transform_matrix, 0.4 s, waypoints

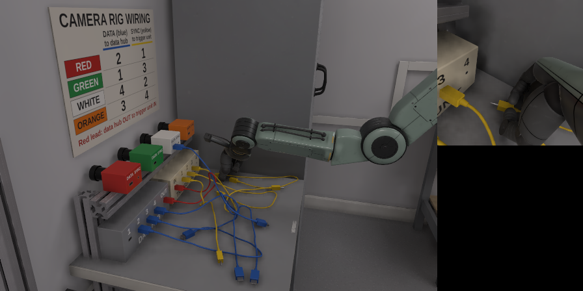R 774 99 -1, 30 9 -95, 41 -91 5, 0, tips 22 42 128, 25 69 130, 8 52 82, -13 48 73. Camera 197 963 512, 53 -77 -36, -83 -56 0
matrix: 0.862 0.409 0.299 0.774 0.402 -0.912 0.087 0.099 0.308 0.045 -0.950 -0.001; gripper: 0.000; thumb: 0.022 0.042 0.128; index: 0.025 0.069 0.130; middle: 0.008 0.052 0.082; ring: -0.013 0.048 0.073

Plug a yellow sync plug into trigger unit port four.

matrix: 0.862 0.409 0.300 0.775 0.402 -0.912 0.087 0.099 0.309 0.045 -0.950 0.011; thumb: 0.023 0.050 0.123; index: 0.026 0.061 0.126; middle: 0.008 0.054 0.076; ring: -0.013 0.050 0.069
